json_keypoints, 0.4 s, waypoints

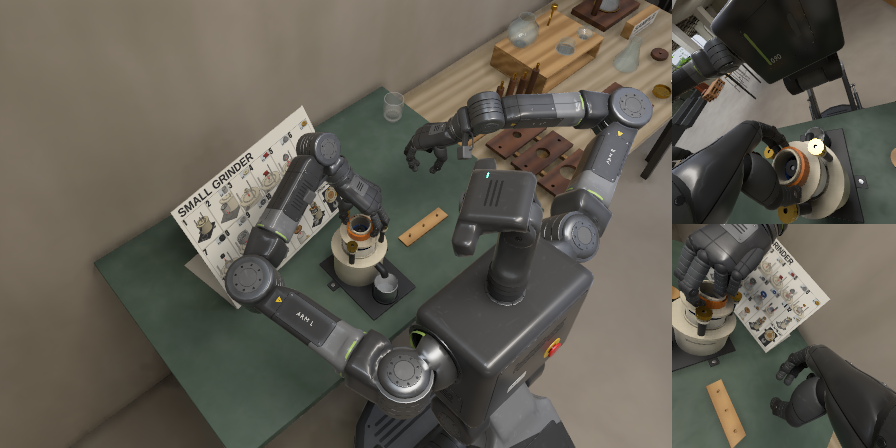R 408 -220 1002, 0 0 -100, 87 50 0, 26, tips 15 26 124, 24 67 125, 6 67 125, -10 40 66, -22 39 60. L 388 0 986, 0 0 -100, 89 45 0, 53, tips 14 -11 124, 24 -79 125, 6 -79 125, -10 -43 56, -22 -42 51. Base. Camera -160 529 2078, 44 -37 -82, -65 -76 -1
{"right": {"points": [407.6, -220.6, 1121.8, 387.8, -231.4, 1001.7, 427.3, -208.7, 1001.8], "thumb": [15.4, 26.4, 124.0], "index": [23.9, 66.7, 124.9], "middle": [6.1, 67.2, 125.0], "ring": [-10.0, 40.0, 66.0], "little": [-21.6, 39.5, 59.6]}, "left": {"points": [387.9, 0.0, 1105.5, 420.3, 16.9, 985.5, 355.5, -16.2, 985.5], "thumb": [14.3, -11.3, 124.4], "index": [23.6, -79.4, 125.3], "middle": [5.8, -78.6, 125.3], "ring": [-10.1, -43.3, 55.7], "little": [-21.9, -41.6, 51.3]}, "base": [0.0, 0.0, 0.000]}

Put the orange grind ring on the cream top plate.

{"right": {"points": [444.8, -238.7, 1111.8, 412.3, -252.2, 991.8, 476.7, -224.6, 991.7], "thumb": [15.4, 11.9, 124.0], "index": [23.9, 81.3, 124.9], "middle": [6.1, 81.8, 125.0], "ring": [-10.1, 40.0, 66.1], "little": [-21.0, 39.6, 59.0]}, "left": {"points": [387.9, 0.0, 1105.5, 419.4, 16.4, 985.6, 356.4, -15.7, 985.5], "thumb": [14.3, -11.2, 124.5], "index": [23.7, -79.5, 125.3], "middle": [5.8, -78.7, 125.4], "ring": [-10.4, -42.7, 55.6], "little": [-21.2, -40.8, 52.2]}, "base": [-0.2, -0.1, 0.000]}
